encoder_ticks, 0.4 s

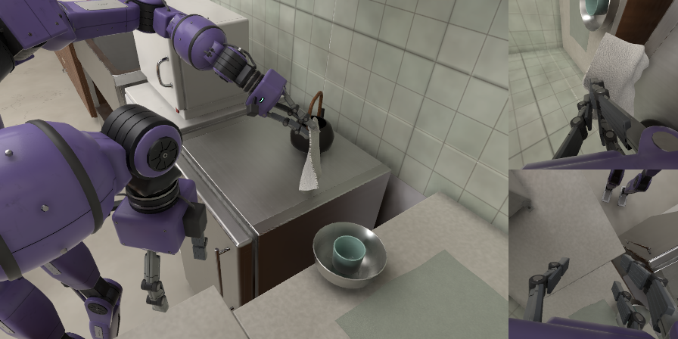R joints 87 67 -69 109 -87 88 -119, 500 -160 251, 0 0 -100, 0 100 0, 88. L joints 42 80 -42 107 35 -37 147, 660 350 232, 83 -7 -55, -55 5 -84, 4. Torso joints 535. Camera 693 -460 728, -16 76 -63, 98 21 0
3034,2805,1261,3289,1056,3048,696,88,2530,2963,1573,3269,2442,1626,3723,4,535

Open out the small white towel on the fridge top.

3033,2804,1260,3288,1055,3048,696,88,2289,2889,1732,3316,2275,1654,3744,6,535
